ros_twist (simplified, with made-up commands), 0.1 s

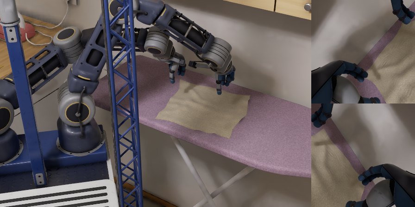R 229 -628 979, 1 -1 -100, 81 -59 2, 44, tips 12 11 104, 20 68 105, 6 68 105, -8 34 55. L 331 -493 980, 2 -1 -100, -77 64 -2, 44, tips 12 -11 104, 20 -67 106, 5 -68 105, -8 -34 55. Camera -1206 -165 1906, 82 -13 -55, -18 -98 -3

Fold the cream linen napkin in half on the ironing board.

right_twist: {linear: {x: -0.007, y: -0.038, z: -0.069}, angular: {x: 0.00, y: 0.01, z: 0.09}}
right_gripper: {position: 0.045}
right_thumb: {thumb_x: 0.000, thumb_y: 0.000, thumb_z: 0.000}
right_index: {index_x: 0.000, index_y: 0.000, index_z: 0.000}
right_middle: {middle_x: 0.000, middle_y: 0.000, middle_z: 0.000}
right_ring: {ring_x: 0.000, ring_y: 0.000, ring_z: 0.000}
left_twist: {linear: {x: -0.019, y: -0.031, z: -0.069}, angular: {x: 0.00, y: 0.01, z: 0.09}}
left_gripper: {position: 0.044}
left_thumb: {thumb_x: 0.000, thumb_y: 0.000, thumb_z: 0.000}
left_index: {index_x: 0.000, index_y: 0.000, index_z: 0.000}
left_middle: {middle_x: 0.000, middle_y: 0.000, middle_z: 0.000}
left_ring: {ring_x: 0.000, ring_y: 0.000, ring_z: 0.000}
